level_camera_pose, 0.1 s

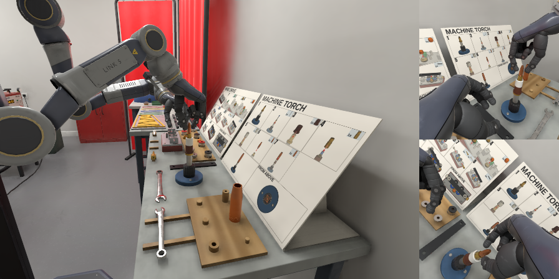R -55 147 571, -1 100 1, 86 0 51, 5, tips 11 33 124, 19 61 125, 6 45 72, -10 41 65, -21 40 58. L -120 177 707, 3 74 -67, -96 20 18, 25, tips 15 -27 124, 23 -67 126, 6 -67 126, -10 -40 66, -21 -40 59. Base. Camera 328, 1 32 95, 100 -4 0
R486537393499600501586500551005t500500500i500500500m500500500r500500500l500500500 L470544427503574433404520518025t500500500i500500500m500500500r500500500l500500500 B500500500

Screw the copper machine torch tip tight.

R486537393499600501586500551000t492506500i507494500m500500499 Lt500501500
